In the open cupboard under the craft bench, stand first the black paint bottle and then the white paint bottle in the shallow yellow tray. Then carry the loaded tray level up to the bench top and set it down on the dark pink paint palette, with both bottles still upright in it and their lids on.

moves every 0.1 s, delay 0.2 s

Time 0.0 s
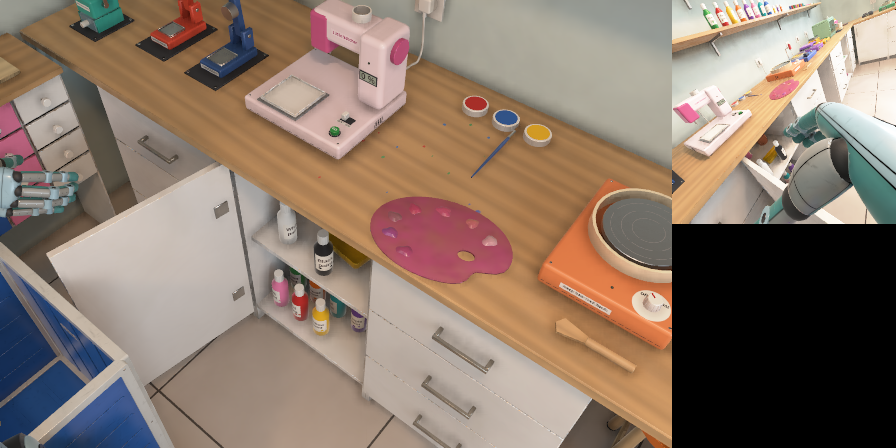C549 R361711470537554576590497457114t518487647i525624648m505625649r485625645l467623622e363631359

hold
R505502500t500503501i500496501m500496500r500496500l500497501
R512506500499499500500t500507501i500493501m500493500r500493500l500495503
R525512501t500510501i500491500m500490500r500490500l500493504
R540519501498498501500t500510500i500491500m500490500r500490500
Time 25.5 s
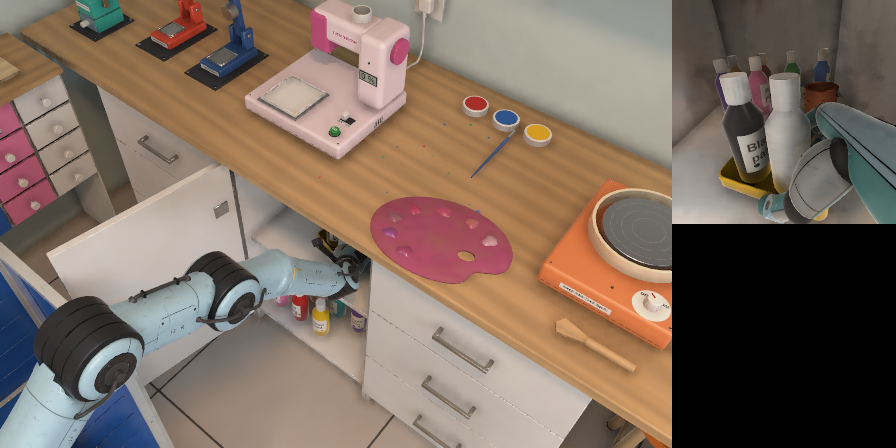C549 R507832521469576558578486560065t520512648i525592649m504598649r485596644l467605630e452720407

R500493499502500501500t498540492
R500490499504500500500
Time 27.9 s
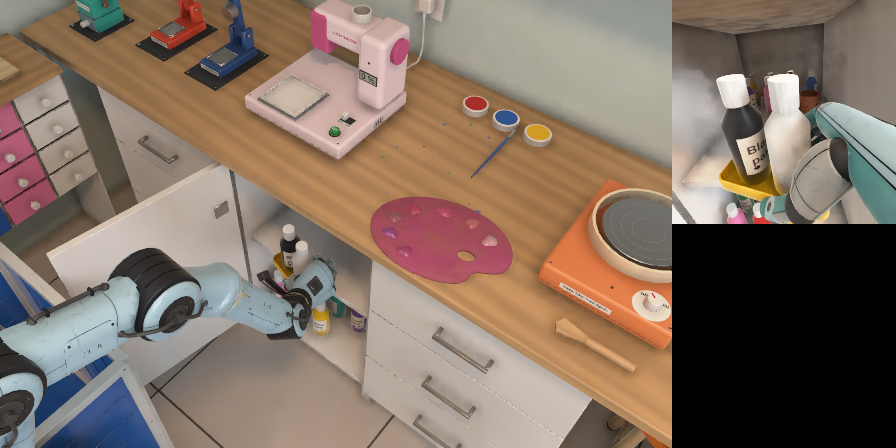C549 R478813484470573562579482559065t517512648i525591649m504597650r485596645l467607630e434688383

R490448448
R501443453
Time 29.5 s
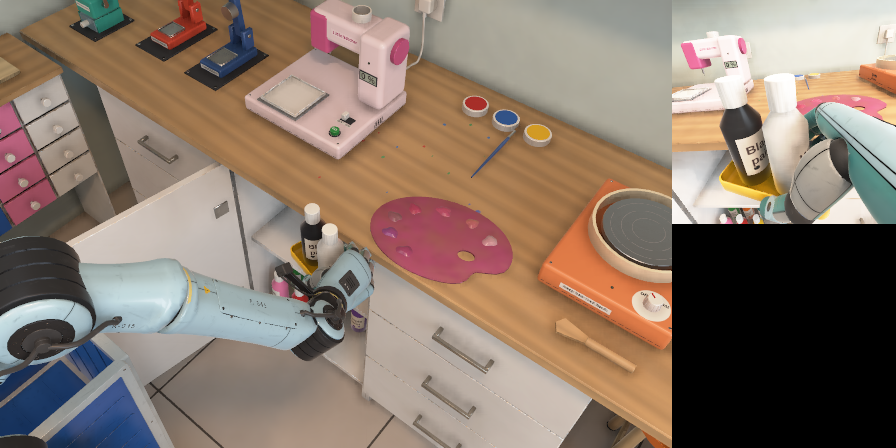C549 R500742438469572562579483559065t517512648i525591649m504598649r485596645l467599630e423636346

R568479516
R568489524
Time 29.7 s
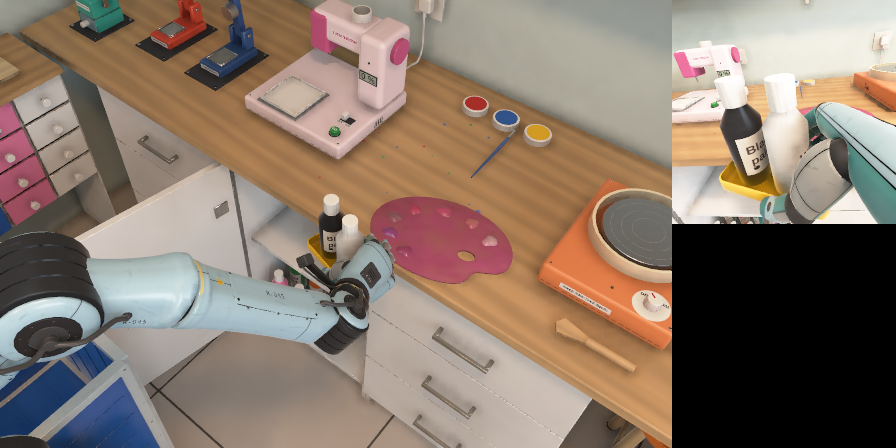C549 R509735438469573561578483560065t517512648i525591649m504598649r485596645l467599630e427635346

R568497529e550527522
R567502532e550532523
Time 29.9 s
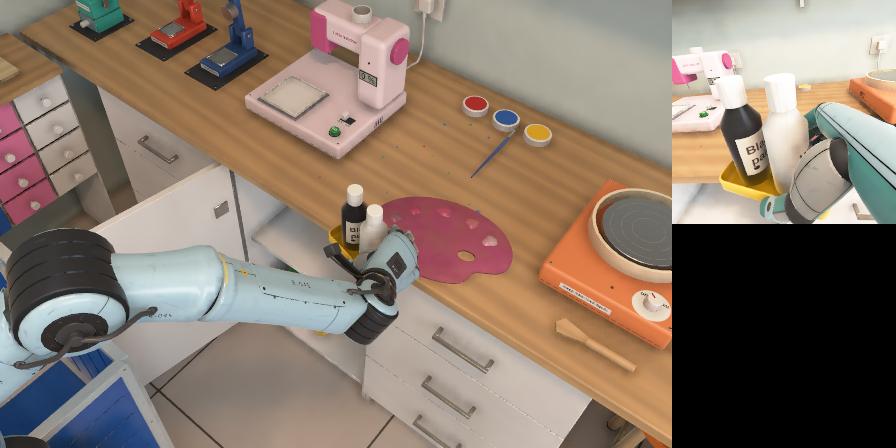C549 R520731440469573561578483560065t517512648i525591649m504598649r485596645l467598630e434636348

R565505533
R559508531t502540492l499499500
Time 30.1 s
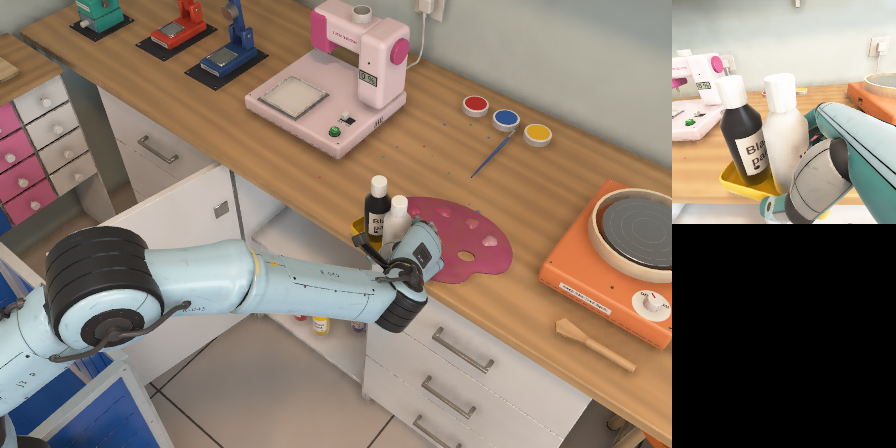C549 R530730444468573561578484560065t517512648i525591649m504598649r485596645l467598630e442639352

R551511528
R539515521
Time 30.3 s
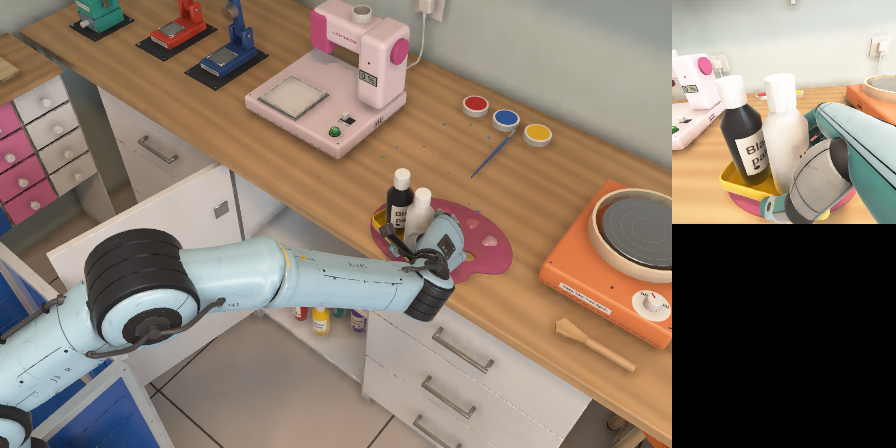C549 R541731449468573561578484560065t517512648i525591649m504598649r485596644l467598630e450645356

R527519515l501498500
R516519509
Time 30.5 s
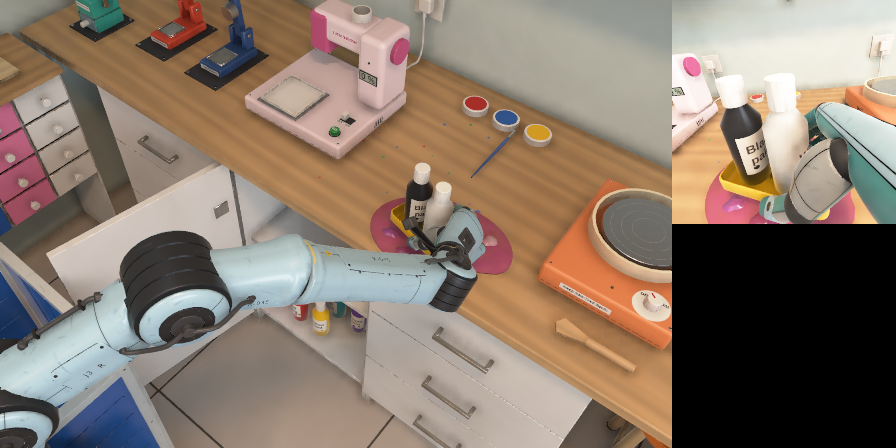C549 R550733454468573561578484560065t518512648i525591649m504598649r485596644l467597630e458650359

R508517505
Rl500498500
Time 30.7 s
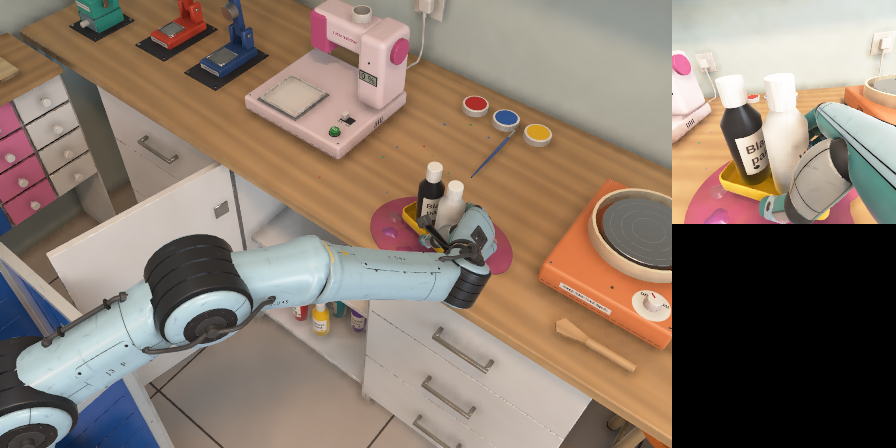C549 R555736457468573561578484560065t518512648i525591649m504598649r485596644l467596630e462654361

hold
hold
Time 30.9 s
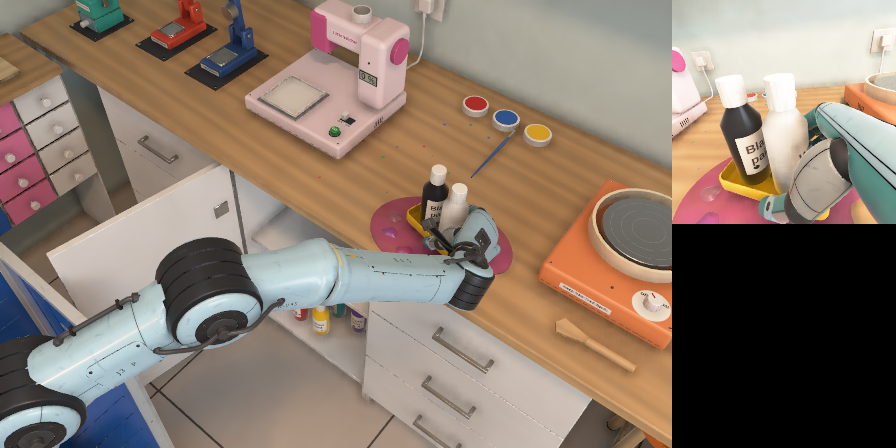C549 R557739458469573561578483560065t518512648i525591649m504597649r485596644l467596630e464657362

hold
R499500500
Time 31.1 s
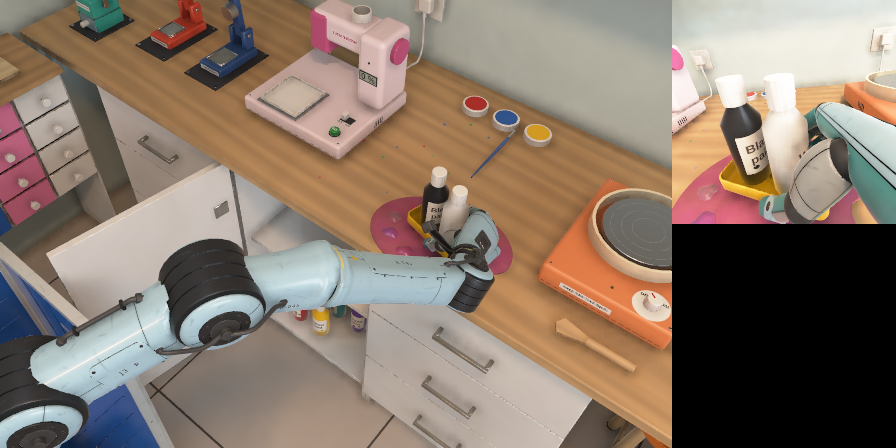C549 R557740458469573561578483560065t519512648i525591649m504597649r485596644l467595630e465657363

Rl499498500
hold
R500501500
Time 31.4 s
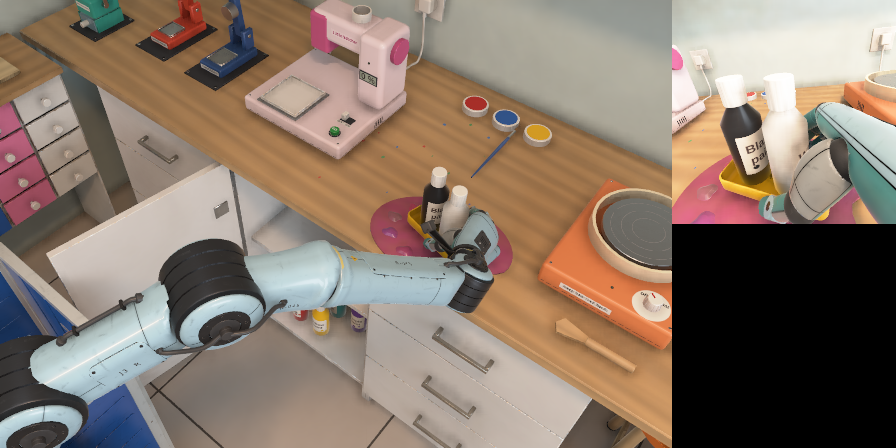C549 R557740458469573561578483560065t519512648i525591649m504597649r485596644l467595630e465658363

R500503500
R500504500l500497500
R500505500
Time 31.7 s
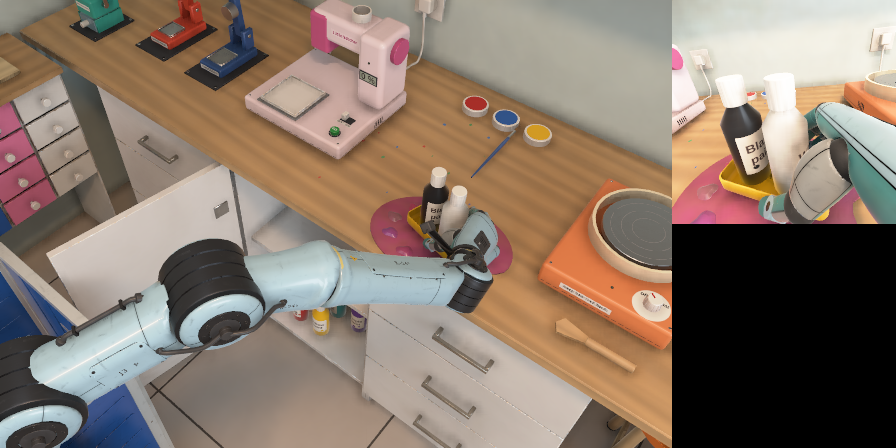C549 R557740458469573561578483560065t519512648i525591649m504597649r485595644l467594630e465658363

R500505500
R500505499
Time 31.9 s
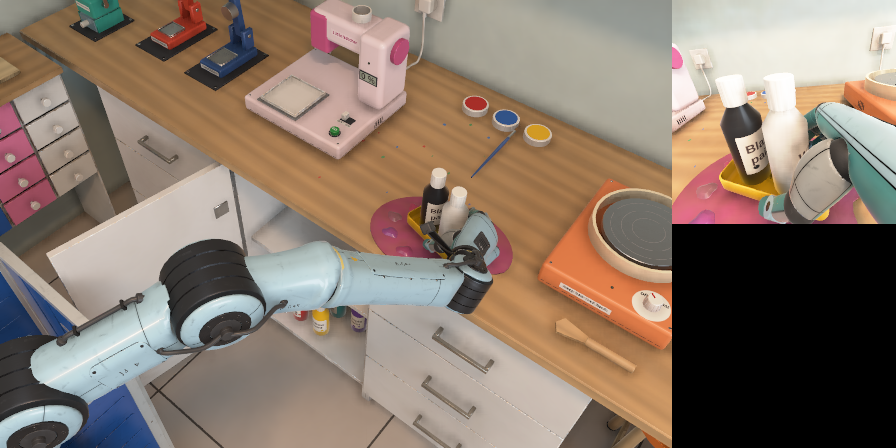C549 R557741458469573561578483560065t519512648i525591649m504597649r485595644l467594630e465658363

R500505499
R500505499
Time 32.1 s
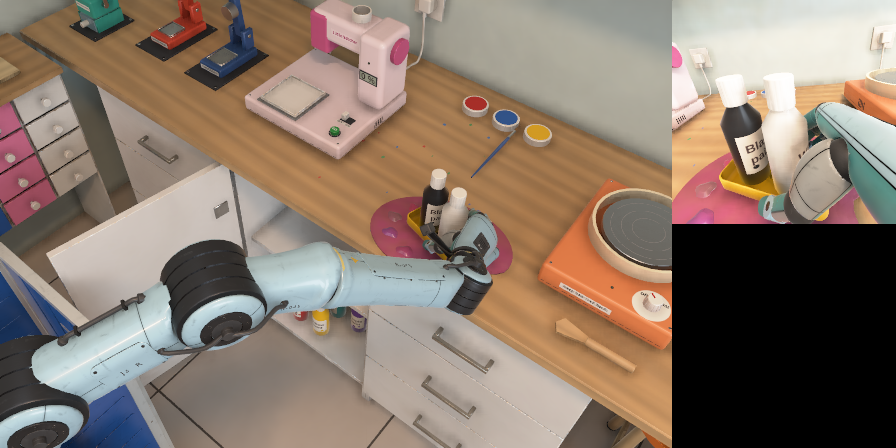C549 R557742459469573561578483560065t519511648i525591649m504597649r485595644l467594630e465658363

hold
R500499500t498540492m501484496
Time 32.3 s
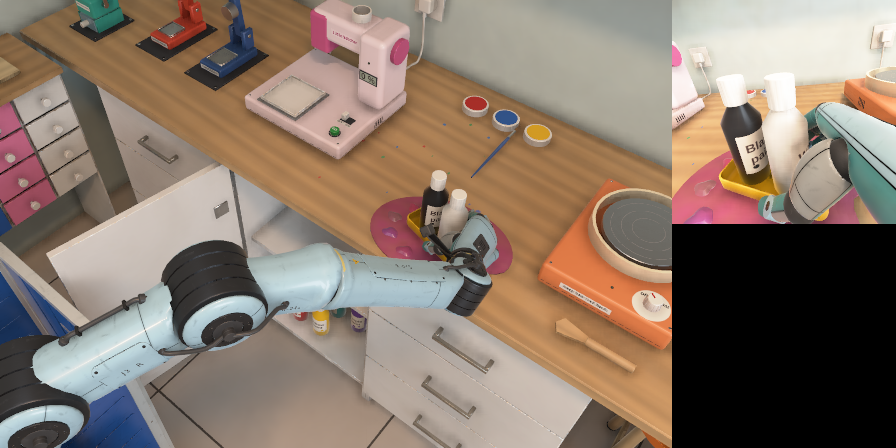C549 R557743458469573561578483560065t520512648i525591649m504597649r485595644l467594630e465659363

hold
hold
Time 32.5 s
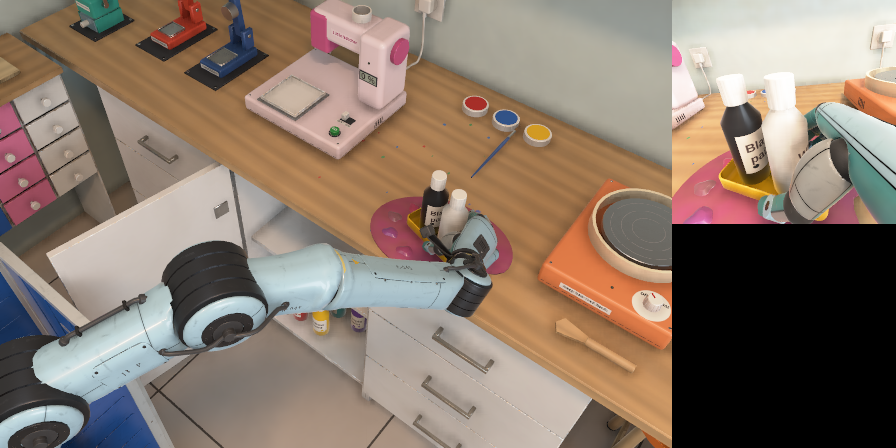C549 R557743458469573562578483560065t520512648i525591649m504597649r485595644l467593630e465659363

hold
hold
hold
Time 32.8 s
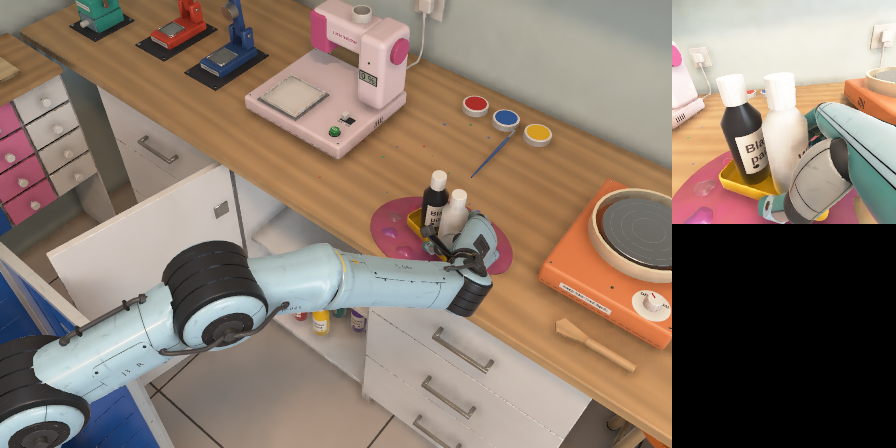C549 R557743458469573561578483560067t520510648i525591649m504598649r485595645l467594630e465659363

R500500500t498525497i500490499m501490498r500496500l500499500
Rt500504500i500498500m500498500r500499500l500499500
Rt500499500i500501500m500501500r500501500l500501500
hold
Rt499500500i500502500m500501500r500501500l500502500
Ri500502500m500501500r500501500
Rt500497500i500505500m500504500r500504500l500504500
Rt499495500i500510500m500507500r500507500l500510500
Rt498494500i500513500m500509500r500510500l501510500
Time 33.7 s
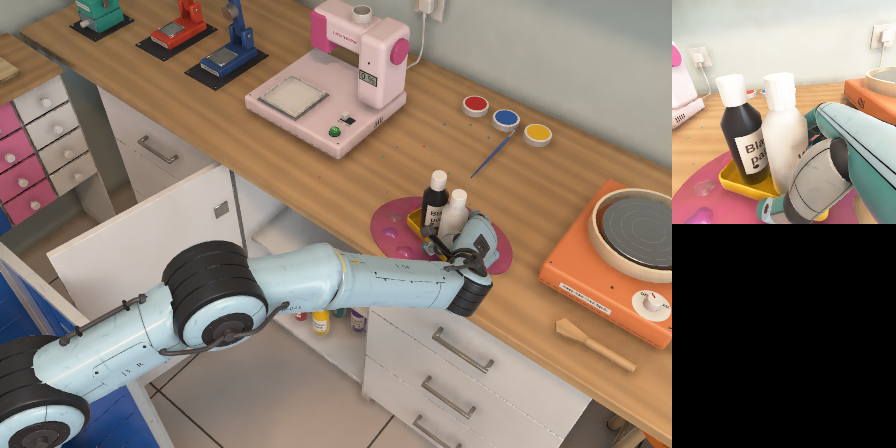C549 R557743458469573561578483560070t520508648i525593649m504600649r485597644l467596630e465659363

Rt499494500i500512500m501510500r500511500l501508499
Rt499494500i500510500m501509500r500509500l501506498
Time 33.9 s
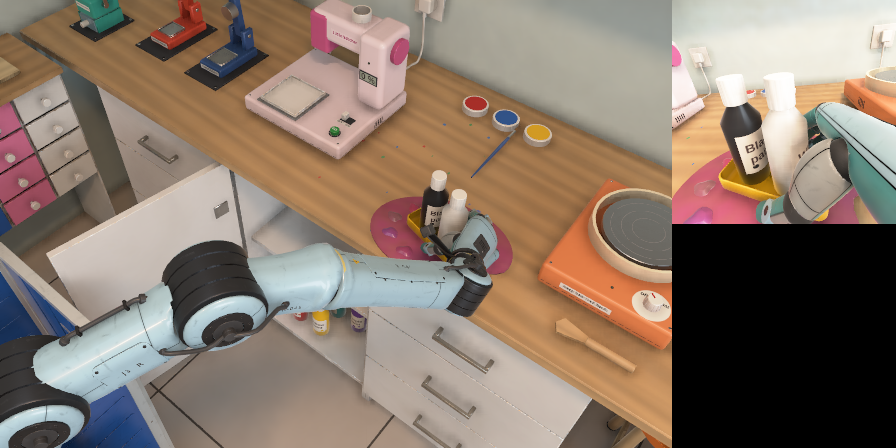C549 R557743458469573561578483560080t519505648i525600649m504605649r485602645l467603630e465659363

Rm500504500l500506498
hold
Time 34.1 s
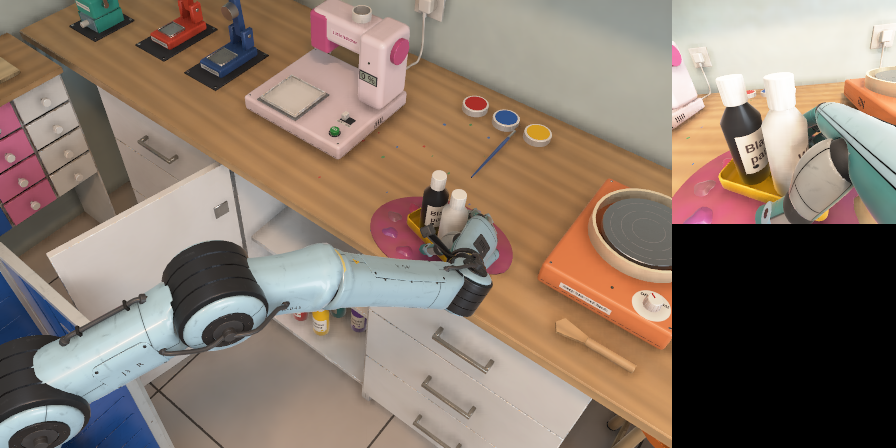C549 R557743458469573561578483560091t518501648i525608649m505611650r485610645l468608629e465659363

Rm500499500r500501500l499503499
R501498498t500501500
R504493494
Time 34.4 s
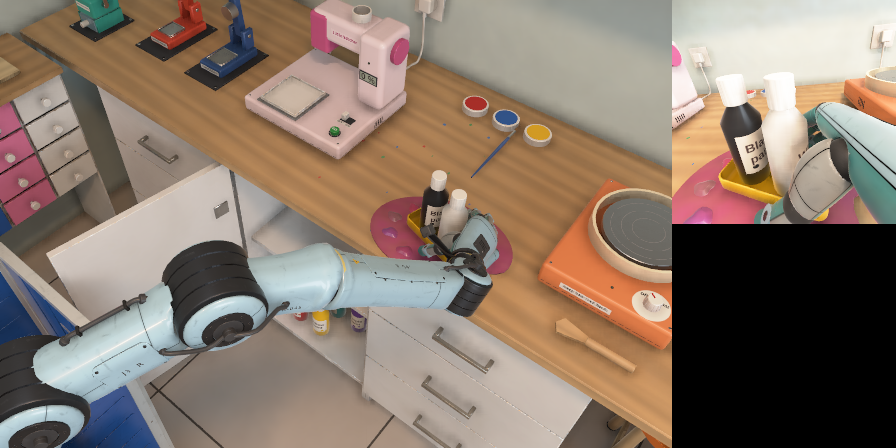C549 R557743458469573561578483560097t518498648i525612649m504614650r485613645l468613627e465659363

R508489489
R511485485
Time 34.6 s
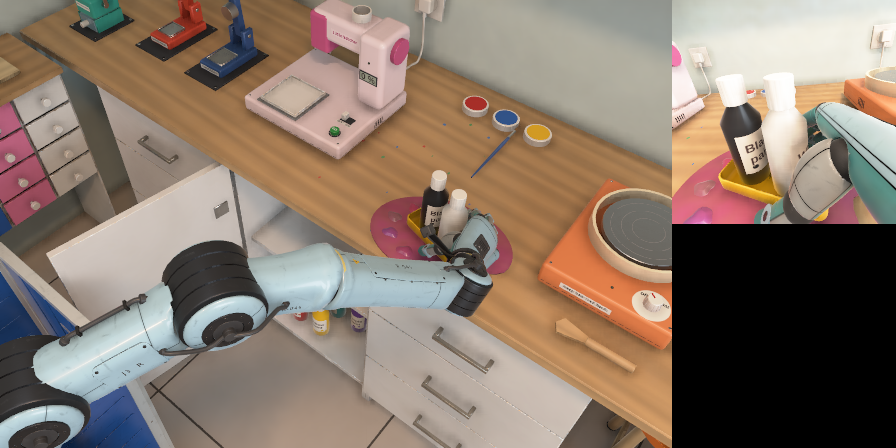C549 R557742458469573561578483560097t518499648i525612649m505613650r485613645l467614627e465659363

R513483481
R516480477
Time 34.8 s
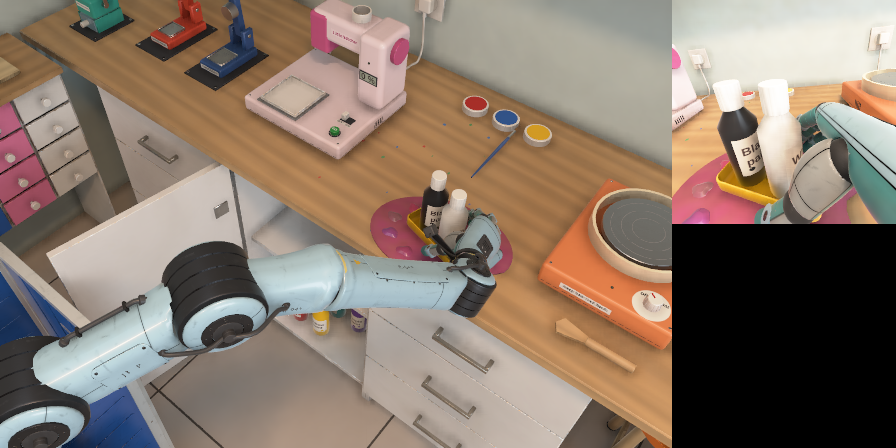C549 R558741456469573561578483560096t518499648i525612649m505613650r485613645l467614627e466658362

R520477473
R523476469
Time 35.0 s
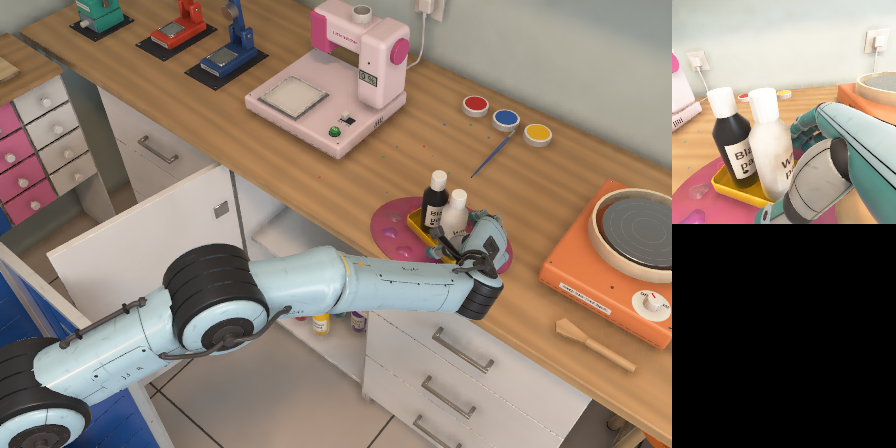C549 R561738453469573561578483560096t518499648i525612649m505613650r485613645l467614627e466657361

R524474464
R524471459
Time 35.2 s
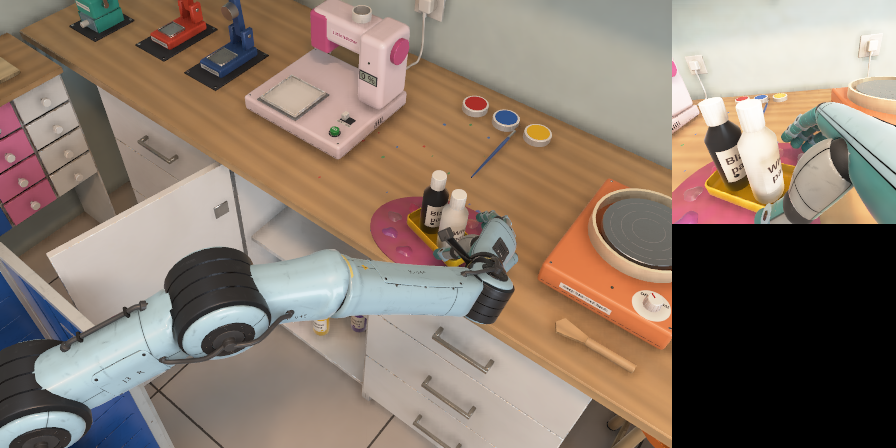C549 R564734449469573561578483560096t518499648i525612649m505613650r485613645l467614627e467657359

R522470454
R519469452
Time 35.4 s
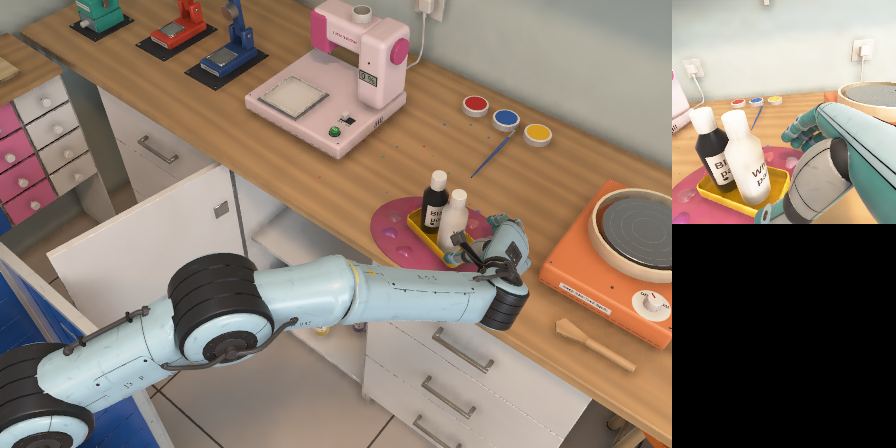C549 R568730444469573561578483560096t518499648i525612649m505613650r485613645l467614627e468656356

R516471454
R512476462
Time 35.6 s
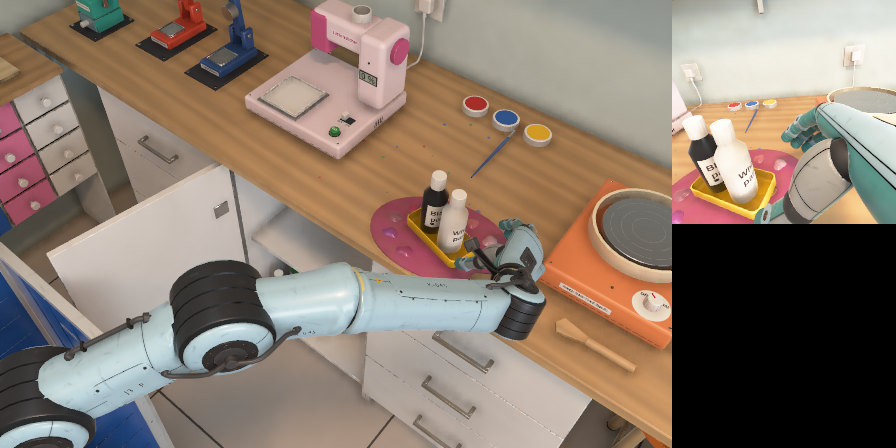C549 R571726436469573562579483559096t518499648i525612649m505613650r485613645l467614627e469655353

R508483473
R505490484
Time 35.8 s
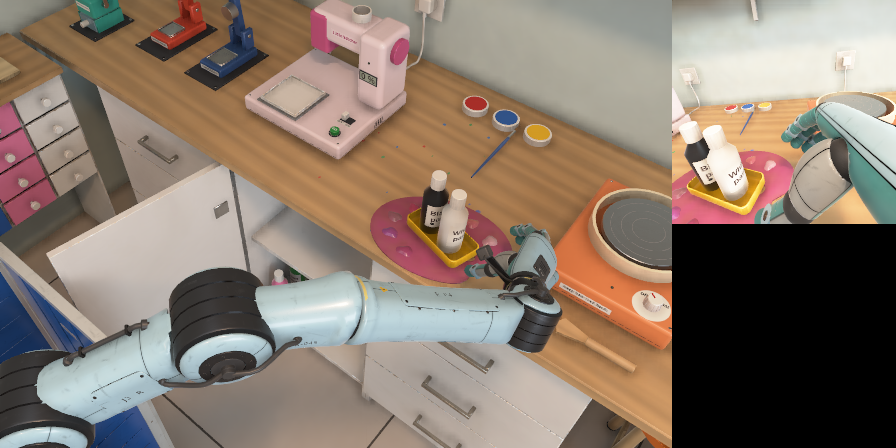C549 R574721429469573562579483559096t518499648i525612649m505613650r485613645l467614627e470653349

hold
hold
